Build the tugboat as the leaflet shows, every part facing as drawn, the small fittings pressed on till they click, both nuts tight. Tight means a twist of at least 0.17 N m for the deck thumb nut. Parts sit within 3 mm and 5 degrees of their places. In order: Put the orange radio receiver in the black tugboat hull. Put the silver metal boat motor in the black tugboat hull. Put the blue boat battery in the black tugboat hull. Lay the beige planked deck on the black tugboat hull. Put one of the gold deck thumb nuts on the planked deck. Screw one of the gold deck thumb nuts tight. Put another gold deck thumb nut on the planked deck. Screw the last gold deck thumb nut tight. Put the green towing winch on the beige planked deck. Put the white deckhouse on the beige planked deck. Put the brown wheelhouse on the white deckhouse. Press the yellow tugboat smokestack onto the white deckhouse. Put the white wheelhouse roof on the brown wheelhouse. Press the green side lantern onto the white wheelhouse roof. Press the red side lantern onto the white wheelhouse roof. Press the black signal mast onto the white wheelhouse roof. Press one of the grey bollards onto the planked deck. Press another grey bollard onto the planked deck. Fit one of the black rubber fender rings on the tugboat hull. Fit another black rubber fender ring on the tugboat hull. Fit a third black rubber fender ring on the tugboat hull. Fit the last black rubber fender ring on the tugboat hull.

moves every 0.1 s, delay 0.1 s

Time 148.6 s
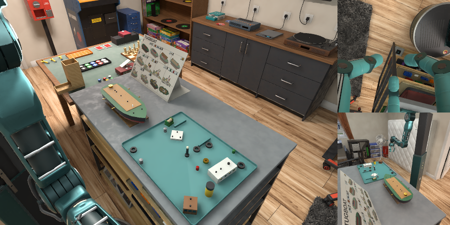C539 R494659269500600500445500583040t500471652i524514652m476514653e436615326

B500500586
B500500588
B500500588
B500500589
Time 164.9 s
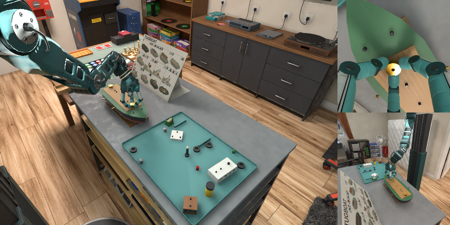C539 R454663472499600501411499545018t500482652i515509651m485509651e428593415

R500499499499522500500t500502499i498499499m502499499
R500499499500500500500t500499500i501500500m499500500
R500499499500475501500t500498500m499501500
R500500499500458500500
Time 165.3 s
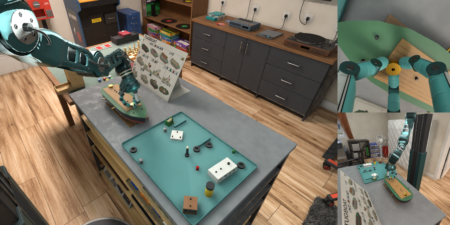C539 R454663472500600500430500572021t500481652i516510651m484509652e431584423

R500500499500450500500i500500499
R500500500501447500500
R500500500501446500500
R500501499501446500500
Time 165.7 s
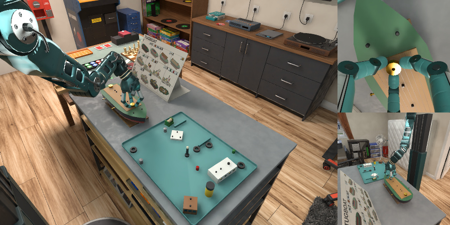C539 R454663472499600499400499503023t500480652i517510651m483510652e427601406

R500500499501446500500
R500500499501446500500i499500500
R500500500501446500500t500501499
R501501500501450500500t500502501i501501502m501499501
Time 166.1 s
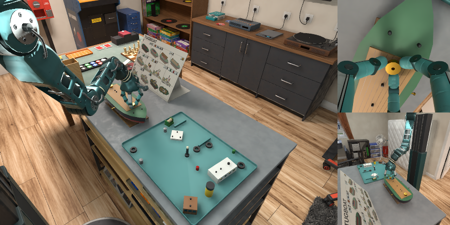C539 R454663472499600499420499440023t500479652i517510651m483510652e427606397

R501500500501469500500t500499501m503498501
R501500500501494500500t500499500i502501501m499500500
R500501500500522500500t500504498i495497498m506497497
R499501499499542500500t500508496i490494495m510494494
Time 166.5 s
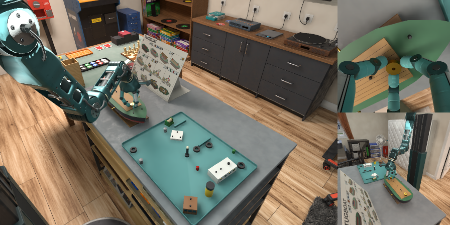C539 R454663472499600500451500413024t500479652i518511652m483510653e428608393

R500500500500552500500t500511495i487493493m513492492
R500499501500554500500t500511495i488493494m513492493
R501499501499554499500t500511495i488493494m513492493
R501499500499554499500
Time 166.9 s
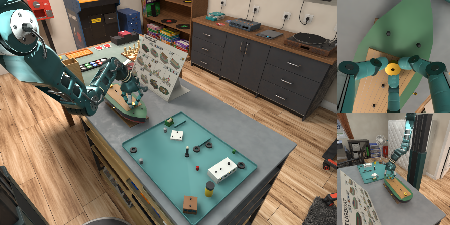C539 R454663472499600500409499459019t500481651i515509651m486508651e427605399

R501499500500554500500m513492492
R501499500500554500500
R501499500499551500500
R501499500499547500500i489494494m513492493
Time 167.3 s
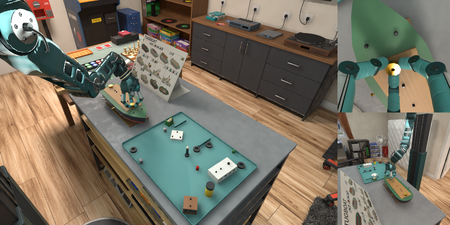C539 R454663472499600501410499543019t500481651i515509651m486508651e429591417

R501499499499533500500t500505498i495497497m506496497
R501499499500513500500t500499500i499500500m500500501
R500499499500489500500i501500500m499500500
R500499499500467501500t500499500
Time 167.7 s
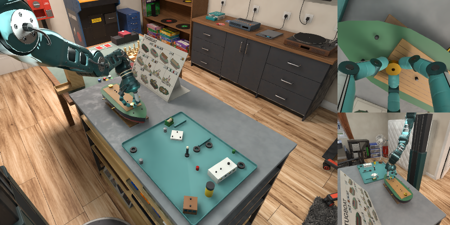C539 R454663472500600500432500573020t500481651i516509651m485509652e431583423

R500500499500454501500
R500500500501448500500
R499501500501446500500t500501500
R499501499501445500500m502499499
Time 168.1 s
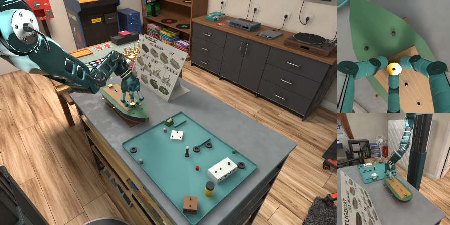C539 R454663472499600499403499525023t500480651i517510651m483510652e428596412

R500500499501445500500
R500500500501446500500m502499499
R500500500501446500500
R500500500501446501500
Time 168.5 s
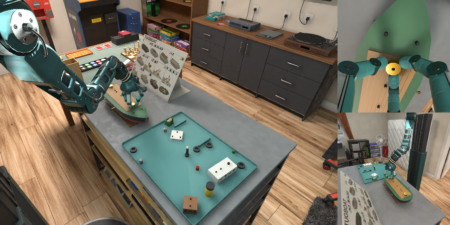C539 R454663472499600499414499449022t500480652i517510651m483510652e427605399

R500500500502456500500t500501499m502499499
R501500500502476500500
R501500500
hold
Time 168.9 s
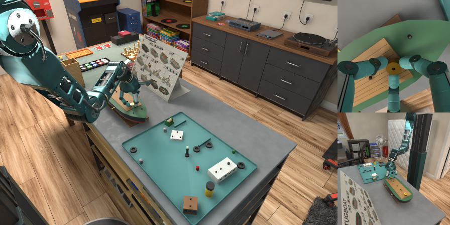C539 R454663472500600500457500410022t500480651i517510651m484509651e429608392

hold
Rt500501500
hold
R500500499i499499500
Ri498499499
Rm503498499
R501501499t500502499
hold
Rt500499500i500500501m501499499
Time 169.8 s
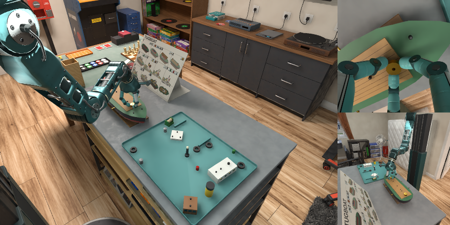C539 R454663472499600500457500410021t500480651i516509651m484509651e429608392

R500500499499501500500t500503499i495497498m506497497
R501499500499505499500t500508497i489494495m511493495
R501500500499522499500t500512495i486492492m515492492
R500500499500541500500i487493493
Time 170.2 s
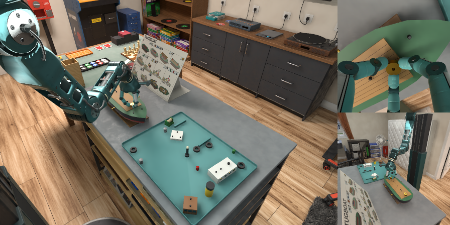C539 R454663472500600499452499412019t500481651i515509651m485509651e429608393

R500499499500552500500
R500499500500554499500
R500499500500554499500
R500499500500554500500
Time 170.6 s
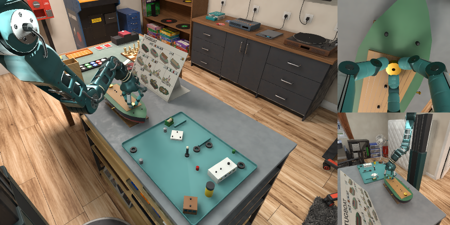C539 R454663472500600500406500467019t500482651i515509651m485509651e427605399

R500499500500554500500
R500499500499554500500
R500499500499551500500
R500499500499547500500
